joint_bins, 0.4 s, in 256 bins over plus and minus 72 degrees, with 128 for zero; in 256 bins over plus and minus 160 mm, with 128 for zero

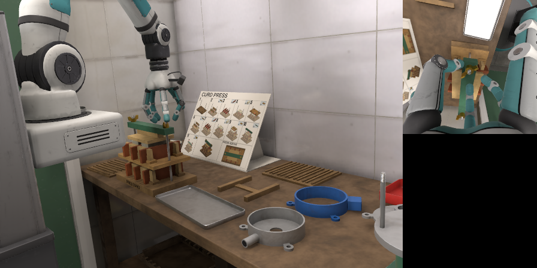R joints -16 8 130 1 42 -113, 433 111 242, 0 1 -100, -63 78 0, 49, tips 0 -33 147, 111 -36 131, 19 26 147, -19 27 147, -112 -36 129. Torso joints 754. Base. Camera -241 -822 423, 65 73 -21, 73 -67 -9

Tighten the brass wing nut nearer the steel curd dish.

128 132 129 128 123 129 81 128 128 128 128 128 128 128 128 128 128 128 128 128 128 128 128 128 128 128
